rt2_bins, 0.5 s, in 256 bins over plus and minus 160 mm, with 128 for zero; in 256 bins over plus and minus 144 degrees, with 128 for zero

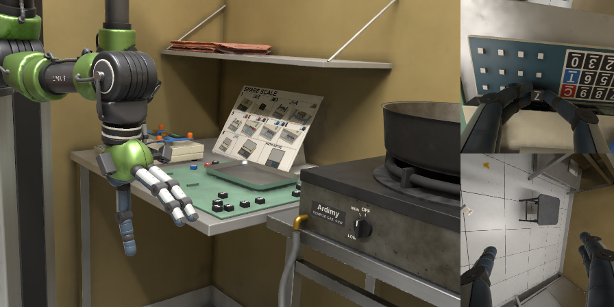R 335 -398 148, 48 -34 -81, 66 -47 58, 126, tips 0 -75 146, 12 74 147, -12 74 147. L 22 600 58, 0 0 -100, -71 70 0, 15, tips 0 17 145, 12 -15 146, -12 -16 146. Base. Camera 498 -1076 423, -8 97 -21, 99 9 5

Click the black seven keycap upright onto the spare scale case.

0 128 128 128 128 128 128 0 128 128 128 128 128 128 128 128 128 128 128 128 128 128 128 254 128 129 129 128 126 129 128 125 129 128 128 128
